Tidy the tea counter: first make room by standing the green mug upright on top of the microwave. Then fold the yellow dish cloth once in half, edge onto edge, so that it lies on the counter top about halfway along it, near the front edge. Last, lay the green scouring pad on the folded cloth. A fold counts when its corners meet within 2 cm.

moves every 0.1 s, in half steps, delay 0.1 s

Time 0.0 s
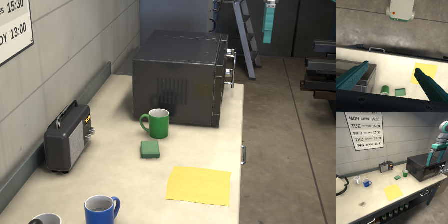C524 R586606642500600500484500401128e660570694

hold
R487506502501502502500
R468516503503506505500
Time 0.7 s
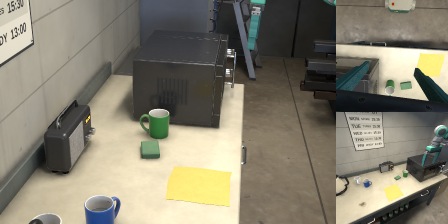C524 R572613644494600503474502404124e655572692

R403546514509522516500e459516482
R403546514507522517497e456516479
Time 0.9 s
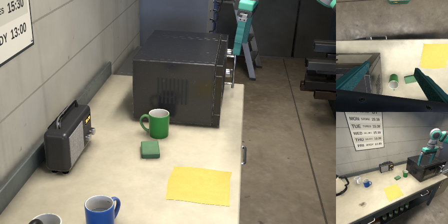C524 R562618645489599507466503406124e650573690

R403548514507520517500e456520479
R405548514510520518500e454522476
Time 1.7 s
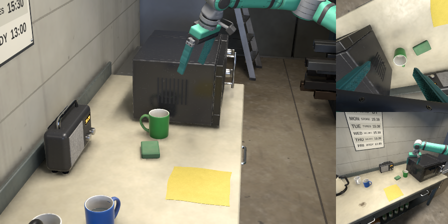C524 R520639651473593524437502422118e628583677

R414556516507516514500e450542459
R420564514e452548458
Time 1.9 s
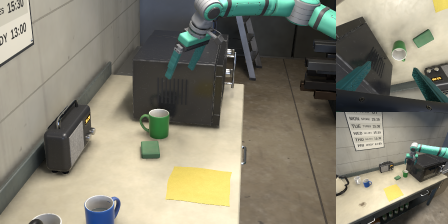C524 R508646653470590530431501428115e619589670

R429574517e457552462
R438582519e463556467
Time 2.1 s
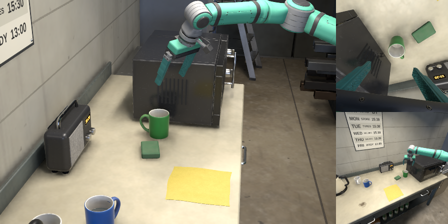C524 R502652654469590530430501428115e616592667

R453584520e472556478
R468586520501500502497e483554490
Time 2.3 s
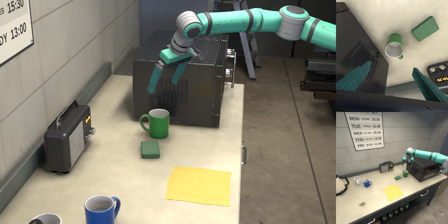C524 R496661657469590530430501428115e612598663

R482572517e492542498
R494552512
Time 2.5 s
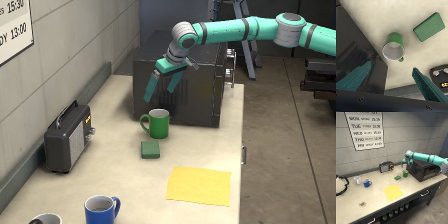C524 R493670659469590531430501428112e609604661

R498526508
hold
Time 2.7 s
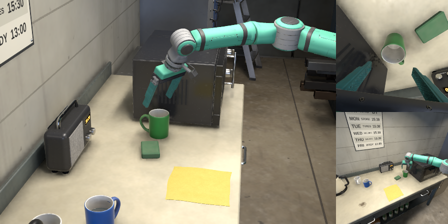C524 R493675659469590531430501428112e609607661

R500502500
R502500503
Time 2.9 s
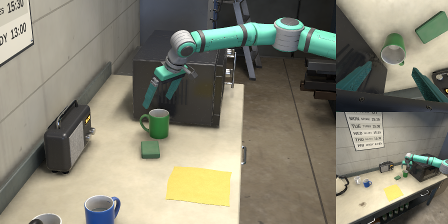C524 R493675659469590531431500428112e609608661

hold
R501510502
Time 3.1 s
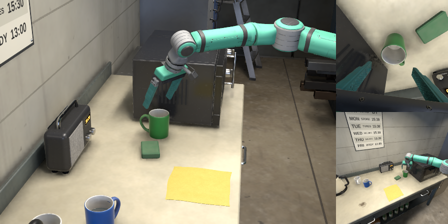C524 R493675660469590531430500428112e609608662

R499526498
R497548499
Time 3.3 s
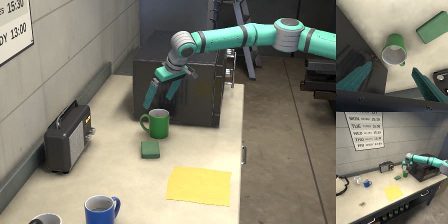C524 R493677660469590531430500428112e609609662

R496564498498500501495e497532499
R498574497e496534498
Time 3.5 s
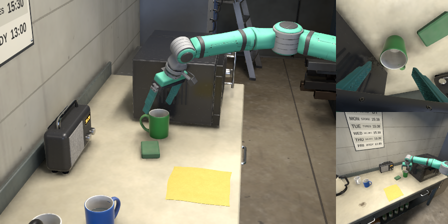C524 R492683660469590531430500428110e609612662

R501570502
R501558502
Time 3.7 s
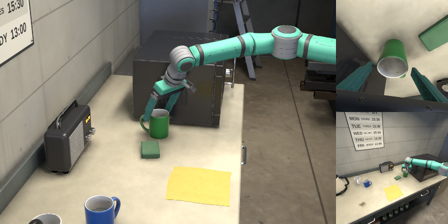C524 R493693660469590530430500429107e609617662

R497540499
R497524495
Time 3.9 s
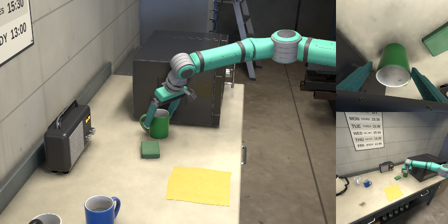C524 R493697661469590530430500428107e609619662

R498508497
hold
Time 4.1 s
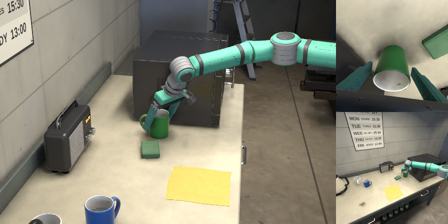C524 R492699660468590530430500428107e608621661

hold
R500500500
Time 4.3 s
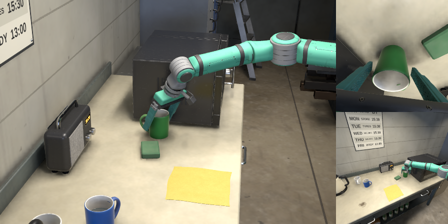C524 R492699660468590530430500428107e608621661

hold
R501500502500500500460
R501498502500500500460
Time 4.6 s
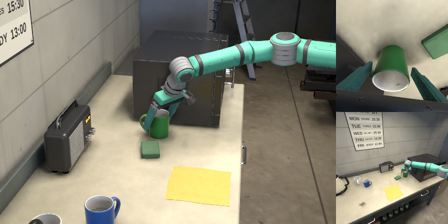C524 R492699660468590530430500428107e608621661

R501498502500500500460
R500500500500500500460
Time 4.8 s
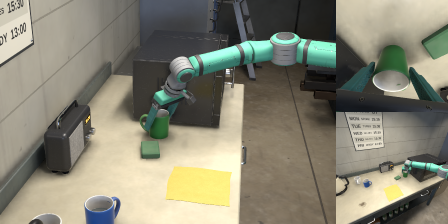C524 R492699660468590530430500428079e608621661

R500500500500500500490
R500500500500500500490
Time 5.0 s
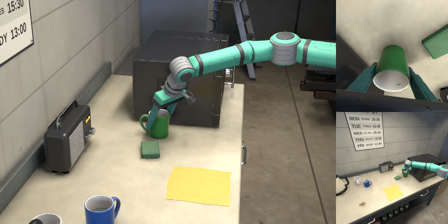C524 R492699660468590530430500428079e608621661

R500500500500500500490
hold
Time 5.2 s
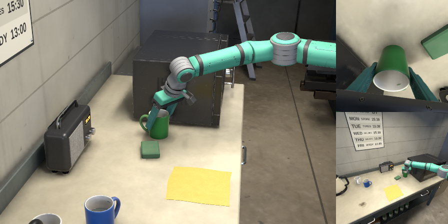C524 R492699660468590530431500428079e608621661

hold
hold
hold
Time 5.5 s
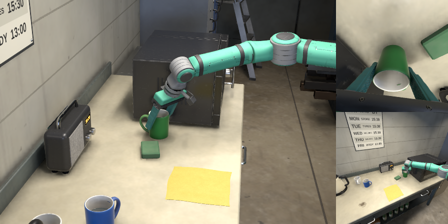C524 R492699660468590530431500428079e608621661

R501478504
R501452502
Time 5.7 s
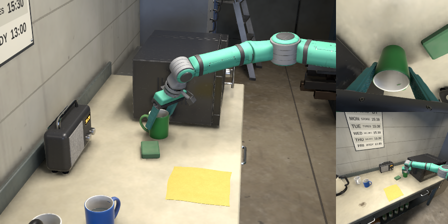C524 R492699660468590530430500428079e608621661

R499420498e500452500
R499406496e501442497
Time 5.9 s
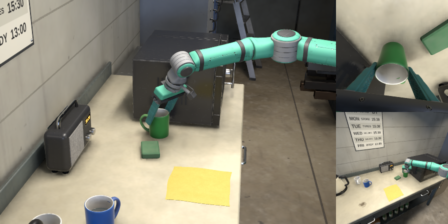C524 R492692660468590530430499428081e608619662

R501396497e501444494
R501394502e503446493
